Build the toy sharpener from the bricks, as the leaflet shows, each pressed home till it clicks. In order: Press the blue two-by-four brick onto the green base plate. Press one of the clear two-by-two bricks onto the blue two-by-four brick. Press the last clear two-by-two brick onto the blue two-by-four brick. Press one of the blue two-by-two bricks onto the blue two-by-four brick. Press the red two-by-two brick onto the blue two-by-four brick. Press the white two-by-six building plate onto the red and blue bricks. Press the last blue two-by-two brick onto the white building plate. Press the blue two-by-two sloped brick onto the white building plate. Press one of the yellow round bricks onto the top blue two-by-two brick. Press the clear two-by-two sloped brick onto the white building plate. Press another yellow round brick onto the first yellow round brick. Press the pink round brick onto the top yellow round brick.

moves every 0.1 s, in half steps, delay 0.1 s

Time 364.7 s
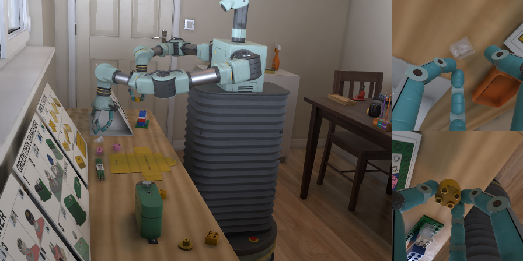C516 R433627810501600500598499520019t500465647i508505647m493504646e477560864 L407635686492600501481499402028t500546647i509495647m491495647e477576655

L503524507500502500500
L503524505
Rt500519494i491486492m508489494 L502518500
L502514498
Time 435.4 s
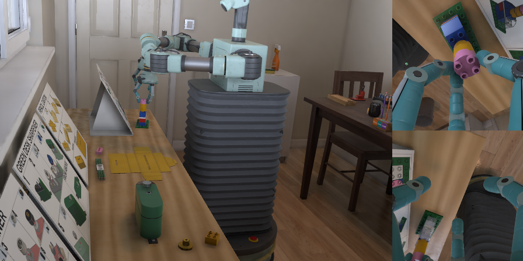C516 R438611818498600503600502504075t500454647i539523646m460523647e485554870 L447618761494600497401494488017t500535646i506494645m495495644e469560695

L502494498
hold
hold
Lt500482495i484512488m515511489
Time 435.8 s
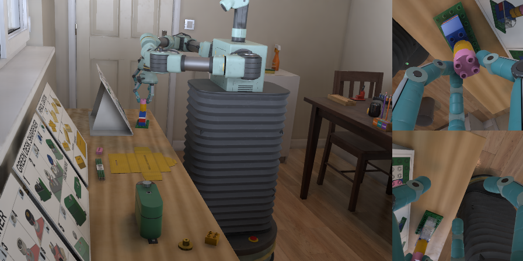C516 R438611818498600503600502504075t500454647i539523646m460523647e485554870 L447618761495600497401495489018t500534646i506493645m495495645e469560695

hold
hold
L502498498
L502500498
L504502499
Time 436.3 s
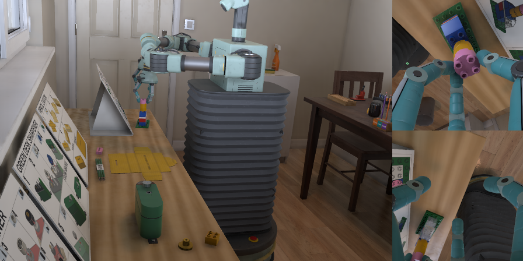C516 R438611818498600503600502504075t500454647i539523646m460523647e485554870 L447618761495600497401495489018t500535647i506494645m495495645e469559695

hold
Lt500480493i483512487m516511488
Lt500478492i481514485m518513486
Lt500476491i479515482m520514483
Li477516481m521515482
Lt500487496i488509492m511508492
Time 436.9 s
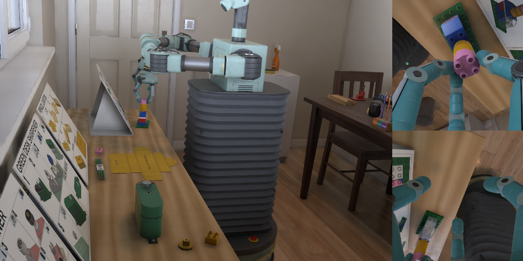C516 R438611818498600503600502504075t500454647i539523646m460523647e485554870 L447618761495600497401494489018t500534647i506493645m495495645e469560695

Lt500501500i500500501m500500501
Lt500502500i501499500m499499500
L500500498t500502500i502499500m498499500
Lt500503500i503499499m497499499
Lt500507500i512495500m488494500
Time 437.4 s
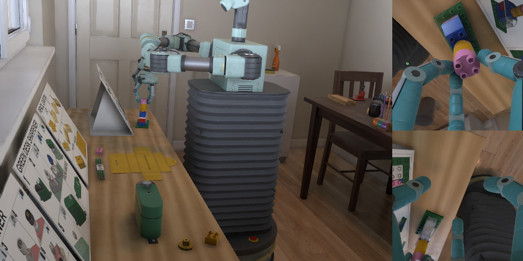C516 R438611818498600503600502504075t500454647i539523646m460523647e485554870 L447618761495600497401495489023t500537647i508492646m493493645e469560695

Lt500515500i528487500m473486501
Lt500517500i529486501m471485502
Lt500510500
Lt500501500
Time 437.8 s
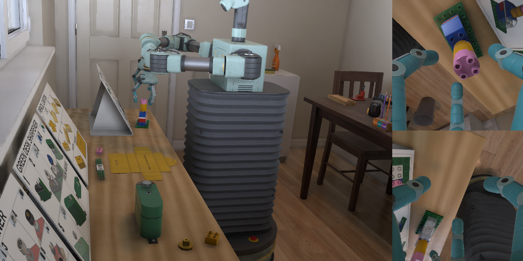C516 R438611818498600503600502504075t500454647i539523646m460523647e485554870 L447618761495600497401495489071t500554647i534480647m467480647e469560695

Lt500496500
Lt500494500m498499500
Lt500494500
Lt500495500
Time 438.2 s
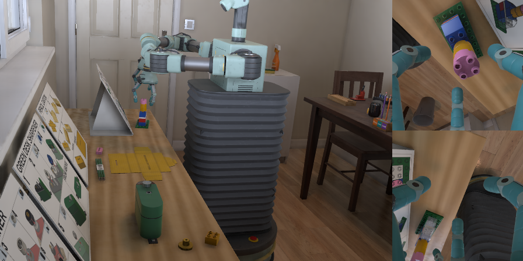C516 R438611818498600503600502504075t500454647i539523646m460523647e485554870 L447618761495600497401495489078t500550647i540477647m461477647e469560695

hold
hold
L502484498
L503468496
L503446496
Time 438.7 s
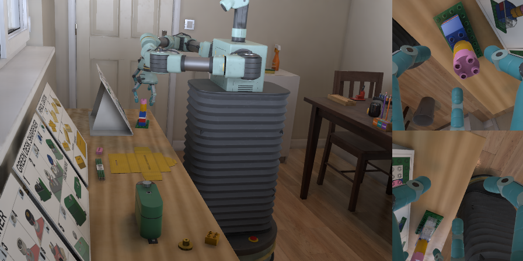C516 R438611818498600503600502504075t500454647i539523646m460523647e485554870 L447618761495600497401495489076t500546647i540477647m461477647e469560695

L506436491
L514438470500496500500
L527450444500494498500
L539464416502490498500
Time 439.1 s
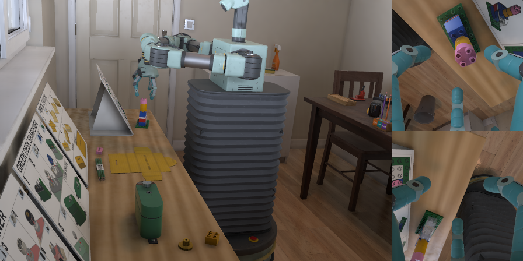C516 R438611818498600503600502504075t500454647i539523646m460523647e485554870 L447609759495600497401495488076t500546647i540477647m461477647e469553693

L548476401502490498500e504502399
Re496500497 L551486394502490498500
L552494392501490496500
L550494390501488496500
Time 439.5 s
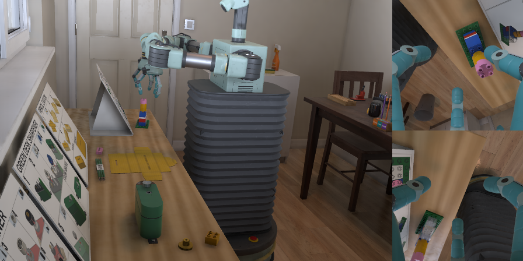C516 R438611818498600503600502504075t500454647i539523646m460523647e485555870 L454604744495600498402495483076t500546647i540477647m461477647e469552677

L552496390501488496500e525514393
L553494386500488498500
L553492386500490498500
L553492386500490498500
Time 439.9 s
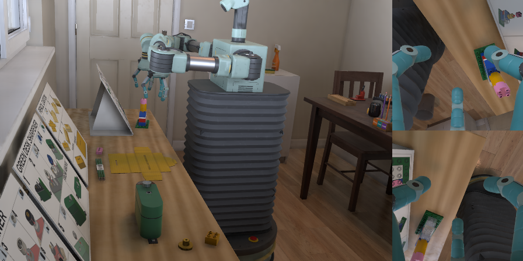C516 R438611818498600503600502504075t500454647i539523646m460523647e485554870 L463604726497600498403497476076t500546647i540477647m461477647e474554658

L554494390501488496500
L554494390501488496500
L550494392501488496500
L546494401500490498500
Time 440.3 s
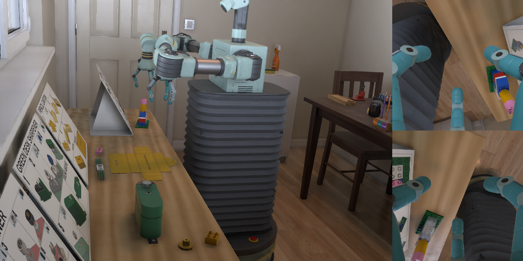C516 R438611818498600503600502504075t500454647i539523646m460523647e485554870 L471603708498600499405498470076t500546647i540477647m461477647e482555639

L541496414500492498500
L535496434500494498500e550508441
L528496450
L518498471
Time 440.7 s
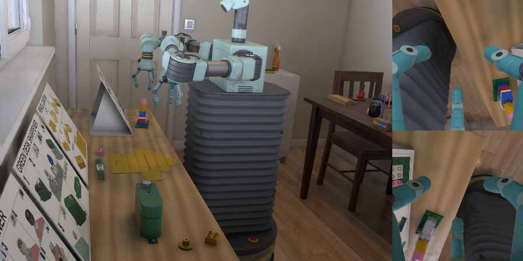C516 R438611818498600503600502504075t500454647i539523646m460523647e485554870 L478602692499600500406499465076t500546647i540477647m461477647e493555625

L509498485500498500500
hold
hold
L502498498
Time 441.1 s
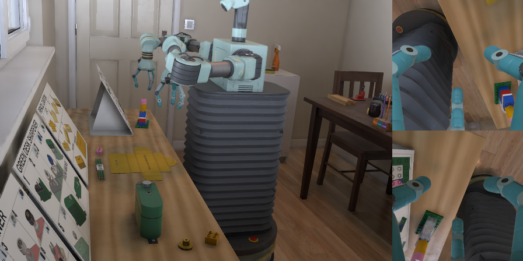C516 R438611818498600503600502504075t500454647i539523646m460523647e485554870 L480602689500600500407500464076t500546647i540477647m461477647e496556622

hold
hold
hold
hold
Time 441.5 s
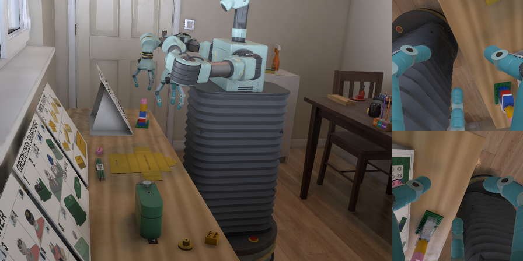C516 R438611818498600503600502504075t500454647i539523646m460523647e485554870 L480602689500600500407500464076t500546647i540477647m461477647e496556622

hold
hold
hold
hold
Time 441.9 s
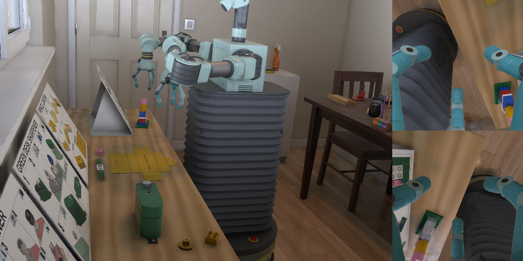C516 R438611818498600503600502504075t500454647i539523646m460523647e485554870 L480602689500600500407500464076t500546647i540477647m461477647e496556622

done
